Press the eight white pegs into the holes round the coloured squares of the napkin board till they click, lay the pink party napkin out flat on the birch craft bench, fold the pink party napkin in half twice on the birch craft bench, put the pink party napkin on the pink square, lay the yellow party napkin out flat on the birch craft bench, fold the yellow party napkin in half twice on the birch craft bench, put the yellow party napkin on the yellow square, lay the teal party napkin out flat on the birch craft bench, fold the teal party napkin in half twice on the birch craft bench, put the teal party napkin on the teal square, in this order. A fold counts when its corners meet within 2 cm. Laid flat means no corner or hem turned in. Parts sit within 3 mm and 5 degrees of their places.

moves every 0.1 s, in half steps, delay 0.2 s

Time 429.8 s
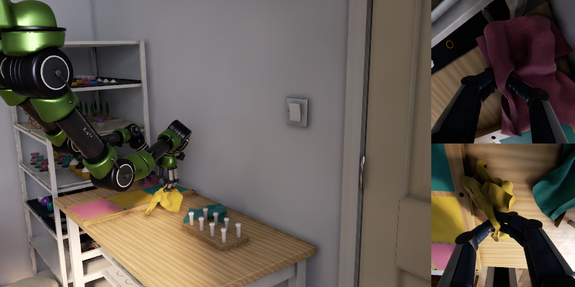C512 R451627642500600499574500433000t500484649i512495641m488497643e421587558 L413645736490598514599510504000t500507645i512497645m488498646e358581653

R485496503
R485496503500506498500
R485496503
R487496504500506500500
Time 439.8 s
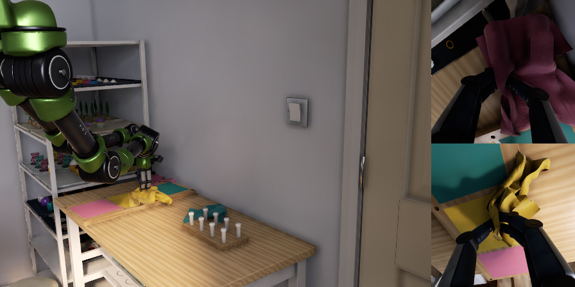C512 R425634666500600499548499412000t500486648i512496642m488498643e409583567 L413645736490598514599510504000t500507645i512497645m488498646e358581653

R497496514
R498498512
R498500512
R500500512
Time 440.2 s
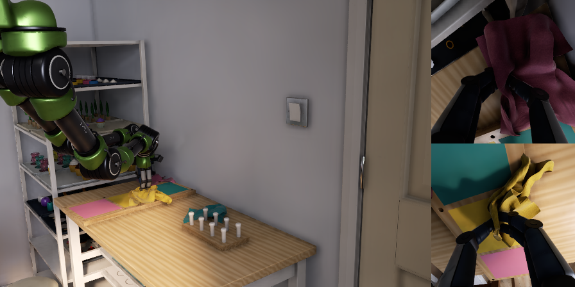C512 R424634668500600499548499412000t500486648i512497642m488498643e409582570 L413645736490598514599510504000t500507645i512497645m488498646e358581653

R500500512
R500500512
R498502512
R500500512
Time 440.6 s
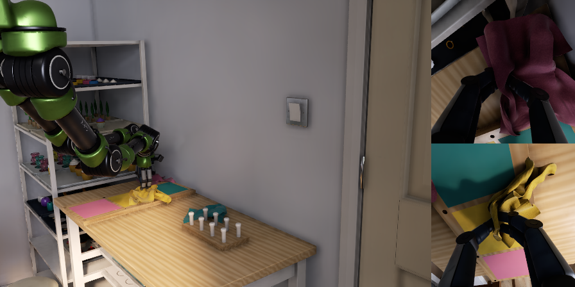C512 R424634671500600499548499412000t500486648i512497642m488498643e410580572 L413645736490598514599510504000t500507645i512497645m488498646e358581653

R500500512502500498500 Lt500468479m500524486
R500500512 Lt500473484i500519490m500520489
R500502512 Lt500478489i500514493m500515492
R502502513 Lt500483492i500510495m500511494
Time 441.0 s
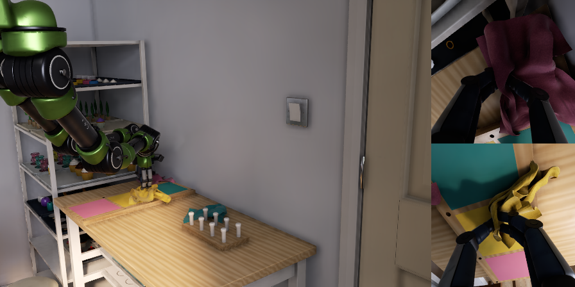C512 R424635673500600499548500412000t500486648i512497642m488498643e410578574 L413645736490598514599510504000t500507645i512497645m488497646e358581653

R502502513
R500502512 Lm500512494
R500502512
R500502512
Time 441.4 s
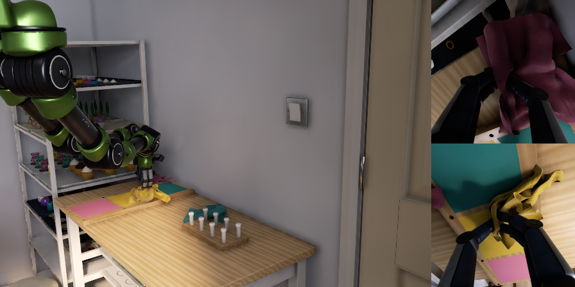C512 R425636676500600500548500412000t500486648i512497642m488498643e410575576 L413645736490598514599510504000t500507645i512496646m488496646e358581653

R502500513
R500502510
R500502512
R500500512
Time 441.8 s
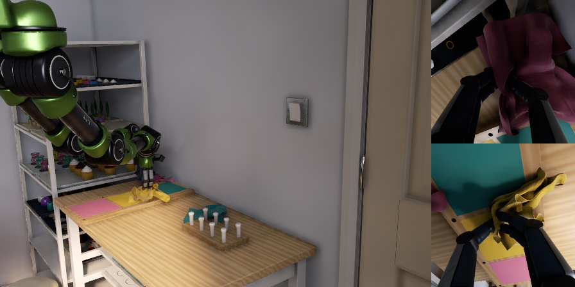C512 R425636678500600500548500412000t500486648i512497642m488498643e411573579 L413645736490598514599510504000t500507645i512496646m488496646e358581653

R500500512
R500500508
hold
hold
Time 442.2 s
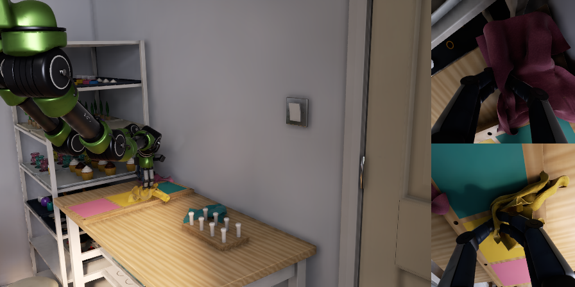C512 R425637680500600500548500412000t500487648i512497642m488498643e411570581 L413645736490598514599510504000t500507645i512496646m488496646e358581653

hold
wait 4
R498498498
hold
hold
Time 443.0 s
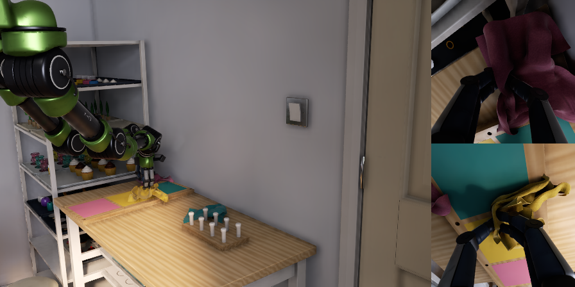C512 R425637681500600500548500412000t500487648i512497642m488498643e412569582 L413645736490598514599510504000t500507645i512496646m488496646e358581653

hold
hold
hold
hold
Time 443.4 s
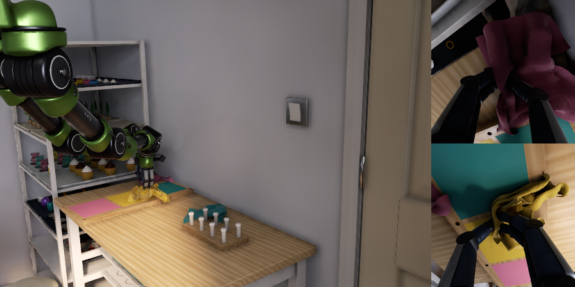C512 R425637681500600500548500412000t500487648i512497642m488498643e412568582 L413645736490598514599510504000t500507645i512496646m488496646e358581653

hold
hold
hold
hold
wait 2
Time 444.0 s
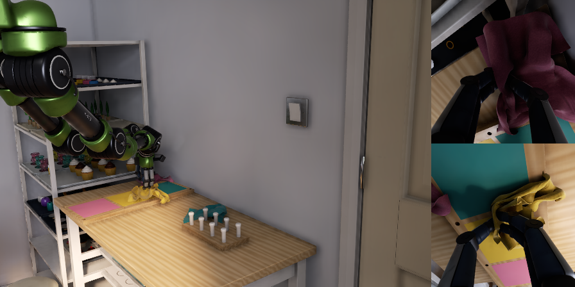C512 R425637681500600500548500412000t500487648i512497642m488498643e412568582 L413645736490598514599510504000t500507645i512496646m488496646e358581653

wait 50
Rt500538476i500485492m500485491
Rt500518489i500504501m500504500
Rt500486497i500531505m500531504
Rt500470498i500538505m500538505
Rt500462499i500536502m500537503
R501498496t500476500i500525500m500525500
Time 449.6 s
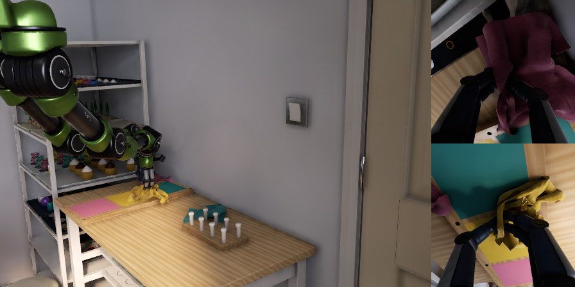C512 R425637681500600500548500412009t500485645i512512646m488511645e411568582 L413645736490598514599510504000t500507645i512496646m488496646e358581653

Rt500491499i500513499m500513499
hold
hold
Rt500501500
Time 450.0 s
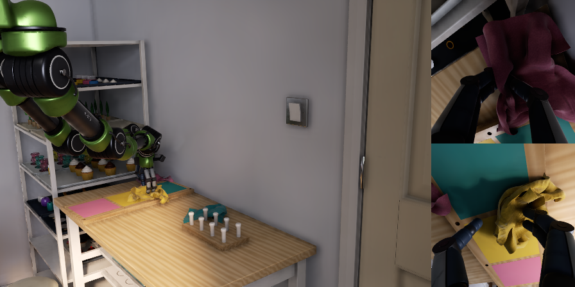C512 R425637681500600500548500412070t500455645i512542647m488542647e412568583 L413645736490598514599510504000t500507645i512496646m488496646e358581653

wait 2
R501490496
R502472492
R507452487
R517436477500502500500
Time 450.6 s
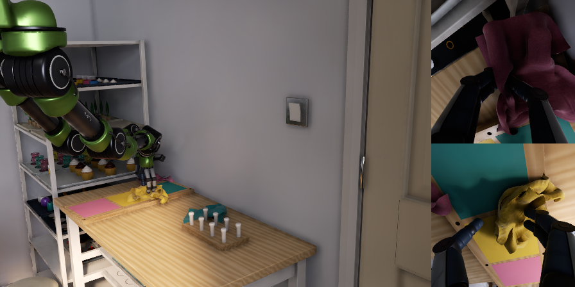C512 R425636681500600500548500412070t500456645i512543647m488543647e412568582 L413645736490598514599510504000t500507645i512496646m488496646e358581653

R530434463500506502500
R543446447500514502500
R554462435500520502500
R561474430500522500500
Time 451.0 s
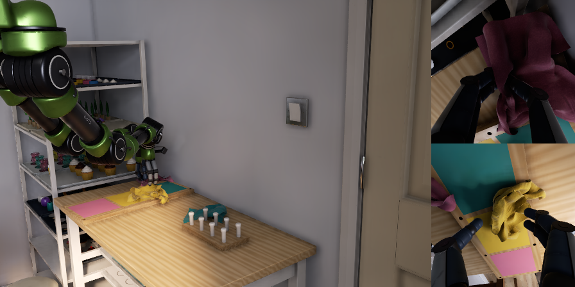C512 R429627677500600500546500411070t500456645i512543647m488543647e412572579 L413645736490598514599510504000t500507645i512496646m488496646e358581653

R565482429498524500500
R567490430498526500500
R569500432498526500500
R570508434500528500500
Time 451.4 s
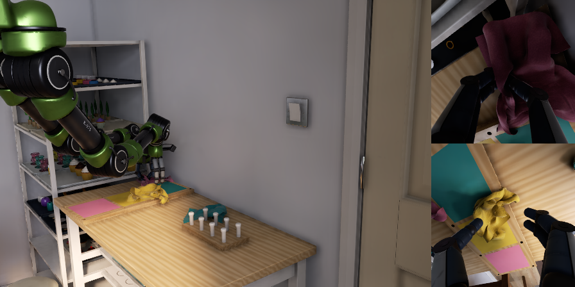C512 R439623666500600500534501406070t500456645i512543647m488543647e415580570 L413645736490598514599510504000t500507645i512496646m488496646e358581653

R572514435500530500500
R572516435500530500500
R565516438498528500500
R553516447498524500500
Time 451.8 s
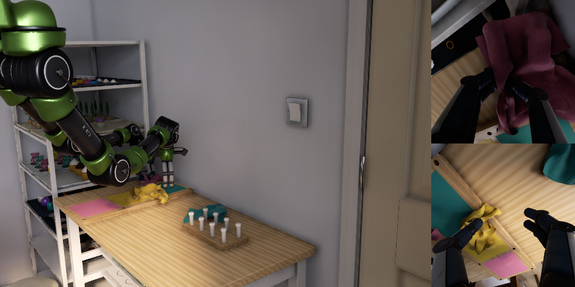C512 R451624656499600500518500402070t500456645i512543647m488543647e417585563 L413645736490598514599510504000t500507645i512496646m488496646e358581653

R540512461500518498500
R523506476
hold
R503498496500502500500
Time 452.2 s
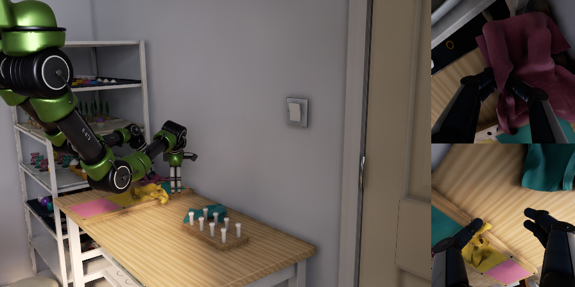C512 R460627648499600500505500400070t500456645i512543647m488543647e419588557 L413645736490598514599510504000t500507645i512496646m488496646e358581653

hold
hold
hold
hold
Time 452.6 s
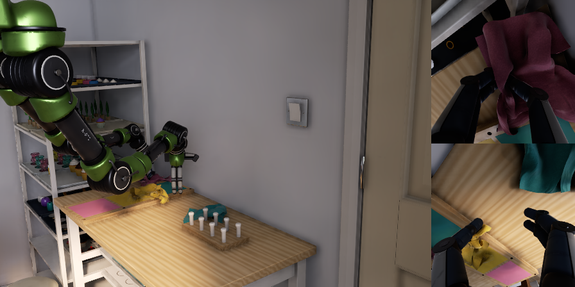C512 R461627647500600500503500400070t500456645i512543647m488543647e419588556 L413645736490598514599510504000t500507645i512496646m488496646e358581653

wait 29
R487514502500504500500t500497500i500503500m500503500
R476528507500510500500t500488500i500511500m500511500
R467540510500514500500t500480500i500519500m500519500
R465540511500514498500t500478500i500522500m500522500
R474528507500510498500
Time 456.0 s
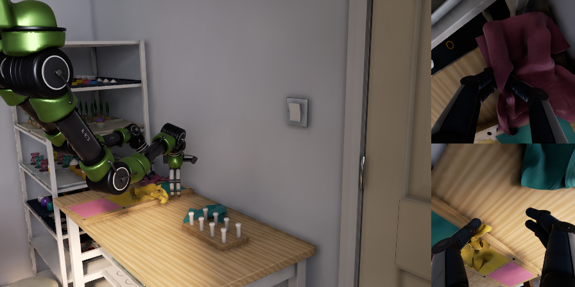C512 R459630648499600500500500400083t500450645i512549647m488549647e418589556 L413645736490598514599510504000t500507645i512496646m488496646e358581653

R485514503
hold
hold
hold
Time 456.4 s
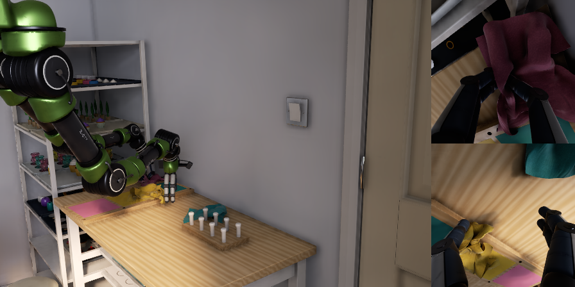C512 R455634650500600500495500400120t500431645i512568647m488568647e415590555 L413645736490598514599510504000t500507645i512496646m488496646e358581653

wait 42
R507496516
R515494536500498500500
R520492551500496500500
R520492551
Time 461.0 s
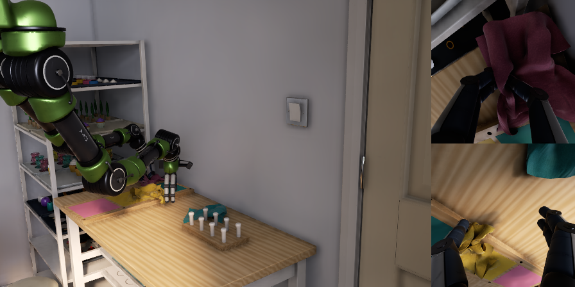C512 R455634651500600500495500400120t500431645i512568647m488568647e415589556 L413645736490598514599510504000t500507645i512496646m488496646e358581653

R515494536502496500500
R509496516502498500500
hold
R500496498
